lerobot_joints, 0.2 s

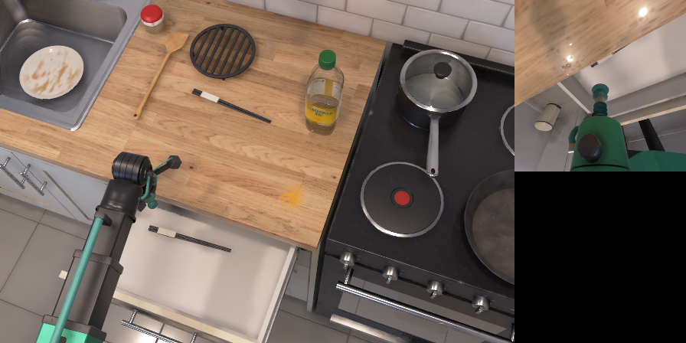R joints -52 92 109 74 0 -91 22, 463 520 20, 0 0 -100, 49 -87 0, 40. Torso joints 605. Camera 542 -86 1280, 13 41 -90, 91 -41 -6
{"j1.pos": -51.5, "j2.pos": 91.5, "j3.pos": 109.3, "j4.pos": 74.5, "j5.pos": 0.1, "j6.pos": -91.5, "j7.pos": 22.0, "grip.pos": 100, "t1.pos": 605.0}

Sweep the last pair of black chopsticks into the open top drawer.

{"j1.pos": -51.4, "j2.pos": 92.2, "j3.pos": 113.2, "j4.pos": 78.5, "j5.pos": 0.1, "j6.pos": -92.2, "j7.pos": 21.9, "grip.pos": 100, "t1.pos": 605.0}
